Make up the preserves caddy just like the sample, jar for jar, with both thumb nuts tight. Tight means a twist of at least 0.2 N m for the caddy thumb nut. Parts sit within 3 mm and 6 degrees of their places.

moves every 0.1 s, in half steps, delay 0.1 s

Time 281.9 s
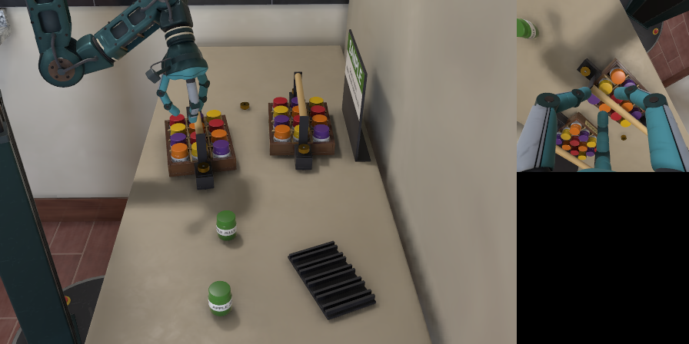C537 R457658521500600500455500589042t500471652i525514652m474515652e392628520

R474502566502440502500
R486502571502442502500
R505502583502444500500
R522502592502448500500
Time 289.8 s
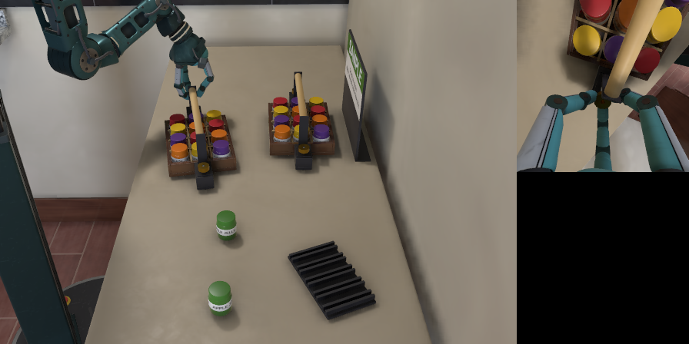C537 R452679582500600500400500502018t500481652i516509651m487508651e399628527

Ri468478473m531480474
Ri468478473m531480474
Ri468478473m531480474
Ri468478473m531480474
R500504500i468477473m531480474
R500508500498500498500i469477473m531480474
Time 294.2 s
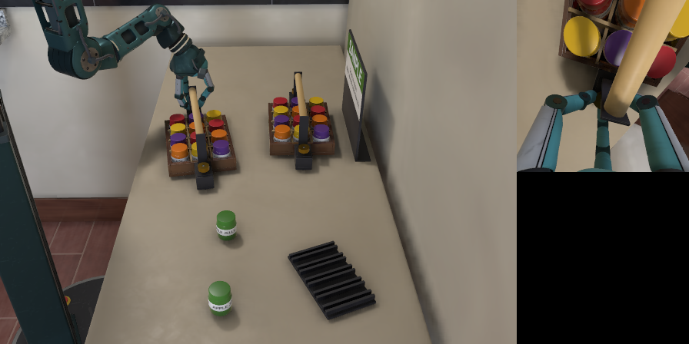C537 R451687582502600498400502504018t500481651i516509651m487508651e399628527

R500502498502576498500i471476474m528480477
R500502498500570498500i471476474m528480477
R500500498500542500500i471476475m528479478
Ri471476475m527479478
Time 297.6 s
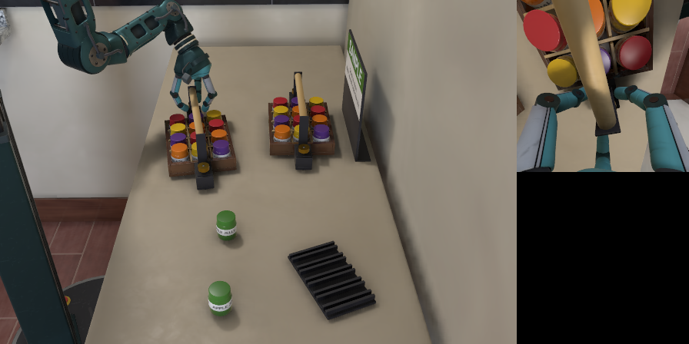C537 R454686578500600500418499557042t500471652i525514652m473516653e403627532

R485498529500462500500m502499500
R477500516500426500500m499501500
R476500496500410500500
R486500477500428498500m498501500
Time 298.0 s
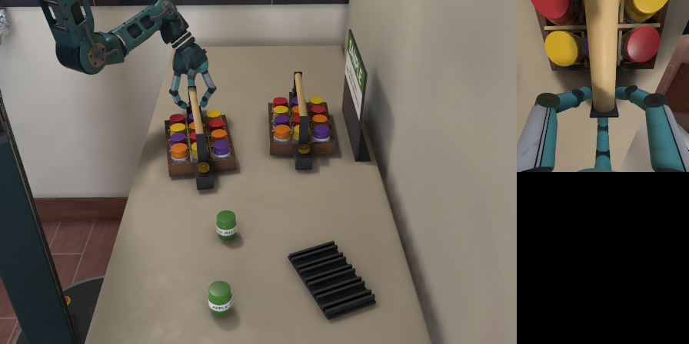C537 R451686582499600500404499526040t500471652i525514652m476514652e401627532

R497500468502460498500
R506500476502498500500
R511502489500528500500
R512502501500546500500
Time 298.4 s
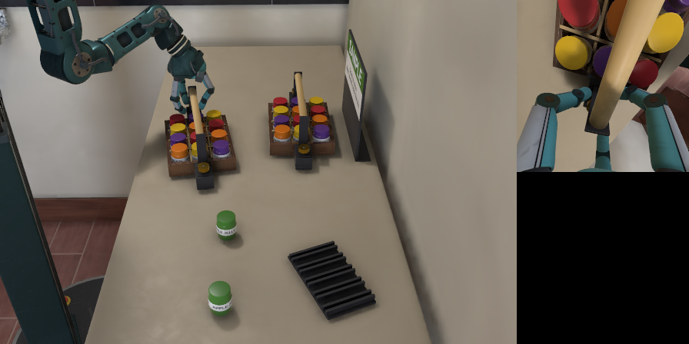C537 R451686577500600500400500506042t500471652i525514652m474515653e396628523

R513502507500552500500
R518500504498554500500
R520500496498554500500m505497499
R516500499498550500500
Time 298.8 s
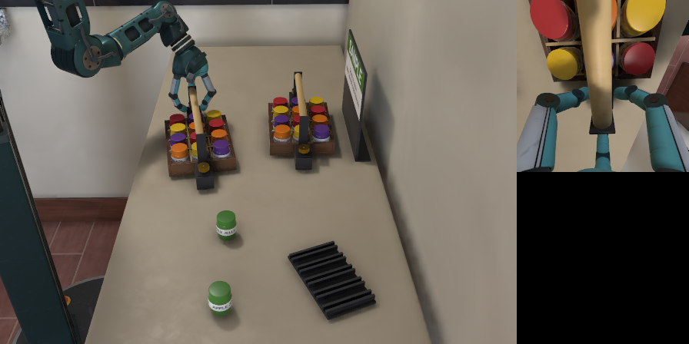C537 R453686578500600500409500541045t500471652i525514652m471517653e400628529

R509500509498540500500m507496498
R494498524500504500500m506496498
R481498531500464500500m501499500
R477498516500428500500m498501500
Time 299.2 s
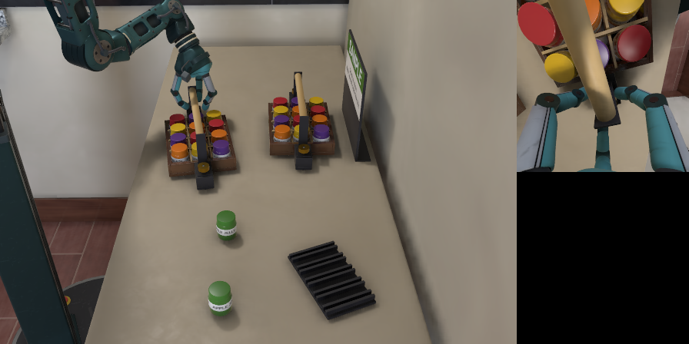C537 R454686581500600500416500554040t500471652i525514652m477513652e404627535

R478498496500410500500m498501501
R484500477500426500500
R495500469502458500500
R504502474502498500500
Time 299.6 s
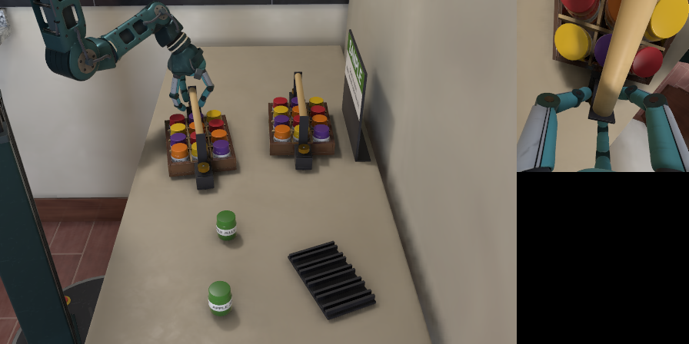C537 R450686579500600499400500503041t500471652i525514652m475514652e398628526

R511502487500530500500
R514502501500546500500
R515500509500550498500
R518500504500552498500
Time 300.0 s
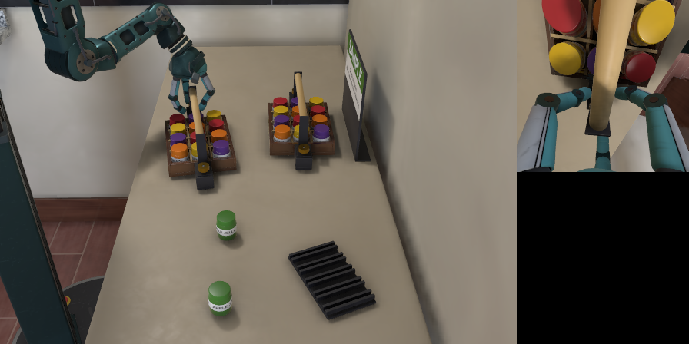C537 R451686577499600501403499523043t500471652i525514652m472516653e398628525

R518500498498554500500
R516500499498552500500m505497498
R511500509498540500500m506496498
R496500522500504500500m506497498
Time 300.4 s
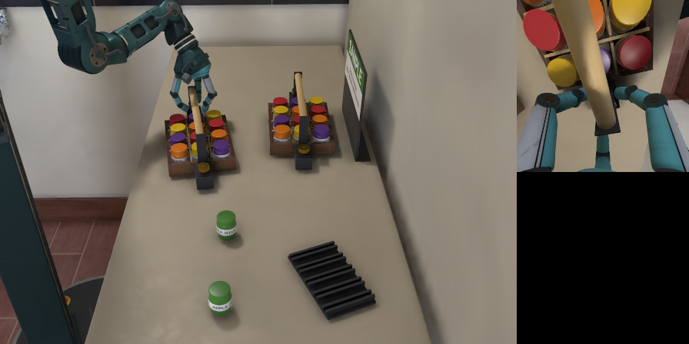C537 R454686578500600500418500557042t500471652i525514652m474515653e403627532

R483500529500462500500m501500500
R477500514500428500500m499501500
R478498494500410500500m498501501
R486498477500428500500
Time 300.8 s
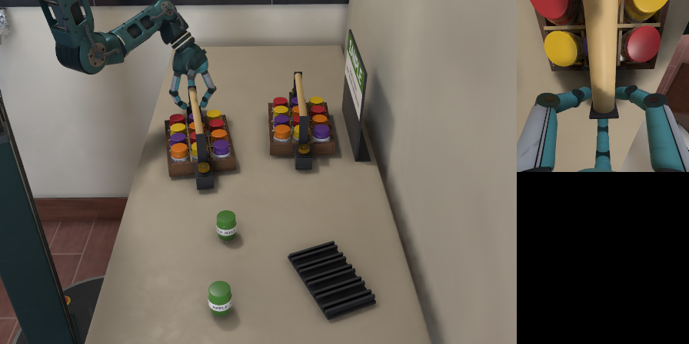C537 R451686582500600500404500527040t500471652i525514652m476514652e401627532

R495500467502458500500
R504500474502498500500
R511500487500528500500
R514500503500546500500
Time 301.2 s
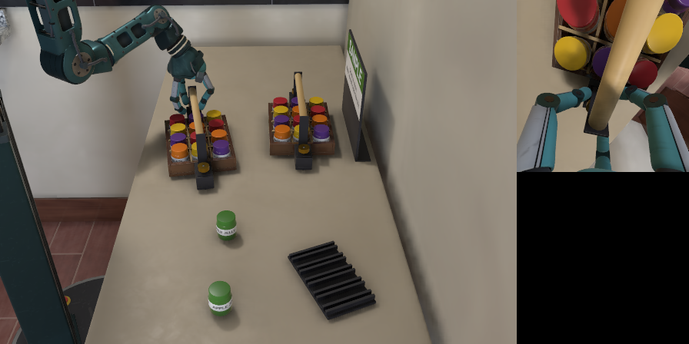C537 R450686576499600500400499506042t500471652i525514652m474515653e396628523

R515500509500552498500
R518500506500554498500
R520500498498554500500m505497498
R516500499498550500500m506496498
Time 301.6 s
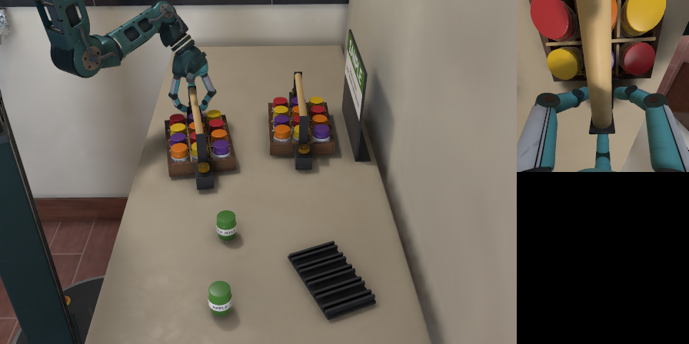C537 R453686578500600501409500541045t500471652i525514652m471517654e400628528

R509500509498540500500m507496497
R494500524500504500500m506497498
R483500531500462500500m501500500
R475500514500426500500m498501501
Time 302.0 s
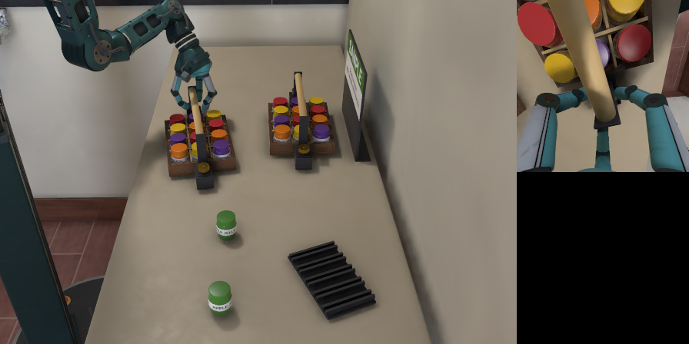C537 R454686581500600500416500554039t500471652i525514652m477513651e404627535

R476500494500410500500
R486500475500428500500
R497498468502460500500
R504498476502498500500
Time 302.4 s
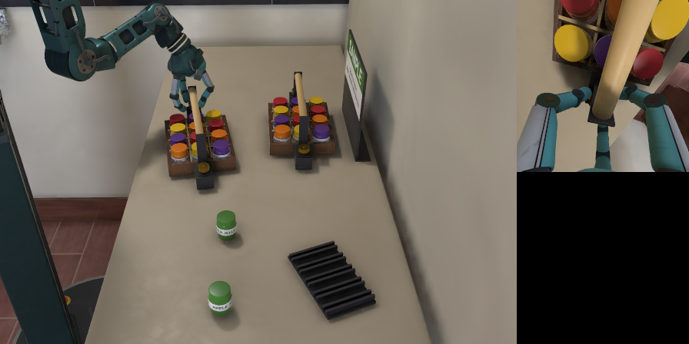C537 R450686579500600499400500503041t500471652i525514652m475514652e398628525

R509500491500528500500
R512502503500546500500
R515500509500552500500
R518500504500554500500
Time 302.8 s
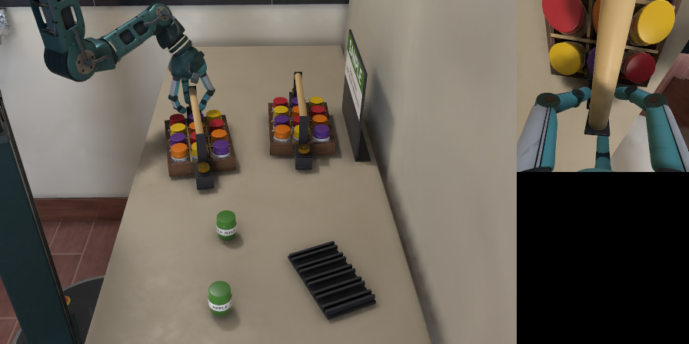C537 R451686577499600501403499523043t500471652i525514652m472516653e398628525

R520500496498554500500
R518502498498550500500m505497499
R511500509498540500500
R494500522498504500500m506497499
